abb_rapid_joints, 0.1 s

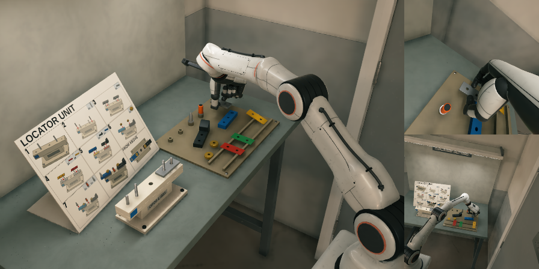R joints 18 55 49 -57 71 60, 801 -354 34, 6 0 -100, 14 -99 0, 13, tips 24 42 155, 25 89 156, 9 64 89, -15 61 80, -31 59 72. Torso joints 455. Camera -33 748 882, 52 -62 -58, -76 -65 0
MoveAbsJ [18.2,55.0,49.0,-56.6,71.0,59.8], vmax, fine, tool0;
g_MoveTo 13.4;
Set_thumb [23.9,41.9,154.8];
Set_index [24.8,89.0,155.9];
Set_middle [9.2,64.1,88.8];
Set_ring [-14.6,61.1,79.7];
Set_little [-31.1,59.2,72.4];
Set_torso [455.1];

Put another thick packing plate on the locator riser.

MoveAbsJ [18.9,46.4,62.9,-57.1,66.8,63.8], vmax, fine, tool0;
g_MoveTo 0.0;
Set_thumb [26.1,59.0,147.2];
Set_index [27.4,73.4,148.8];
Set_middle [9.2,64.1,88.7];
Set_ring [-14.9,61.6,79.3];
Set_little [-30.4,58.9,73.0];
